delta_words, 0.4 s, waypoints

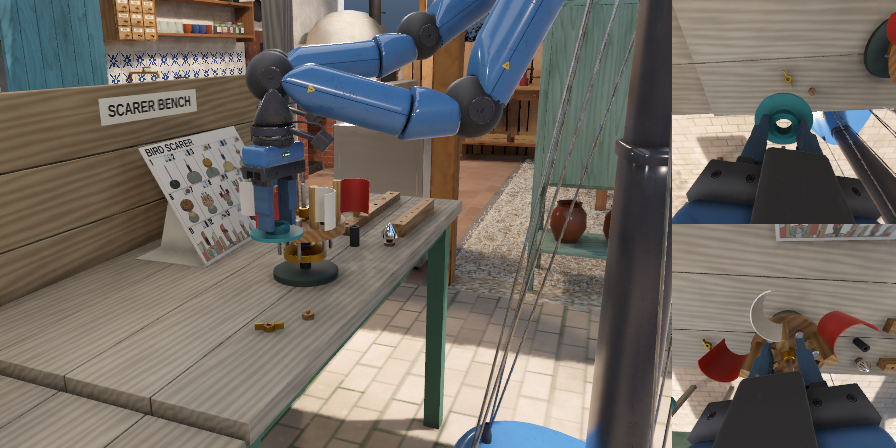R -130 254 1241, -2 100 -1, 18 1 98, 34. L -99 259 941, 0 100 0, 60 0 80, 40. Base. Camera 464, 0 27 96, 100 2 0

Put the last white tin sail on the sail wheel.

R right 20 up 34 away 45 cw 2 L right 0 close 10 B500500500
